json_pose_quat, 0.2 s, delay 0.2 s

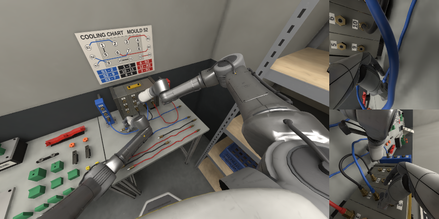R 753 -74 167, 67 3 -74, -15 98 -10, 12, tips 16 31 122, 18 71 124, 7 47 80, -11 43 71. L 669 102 6, -1 64 -77, -100 -5 -3, 11, tips 17 -31 122, 18 -71 124, 7 -47 80, -11 -43 71. Base. Camera 133 -27 712, 65 -22 -73, -32 -95 0
{"right": {"position": [0.753, -0.074, 0.167], "rotation": [0.357, -0.090, 0.930, -0.020], "gripper": 0.012, "thumb": [0.016, 0.031, 0.122], "index": [0.018, 0.071, 0.124], "middle": [0.007, 0.047, 0.080], "ring": [-0.011, 0.043, 0.071]}, "left": {"position": [0.669, 0.102, 0.006], "rotation": [0.244, -0.685, 0.644, 0.240], "gripper": 0.011, "thumb": [0.017, -0.031, 0.122], "index": [0.018, -0.071, 0.124], "middle": [0.007, -0.047, 0.080], "ring": [-0.011, -0.043, 0.071]}, "base": [0.000, 0.000, 0.000]}

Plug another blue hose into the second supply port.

{"right": {"middle": [0.007, 0.047, 0.079], "ring": [-0.011, 0.044, 0.071]}, "left": {"position": [0.668, 0.101, 0.006], "gripper": 0.004, "thumb": [0.018, -0.035, 0.122], "index": [0.019, -0.065, 0.124], "middle": [0.007, -0.047, 0.081]}}
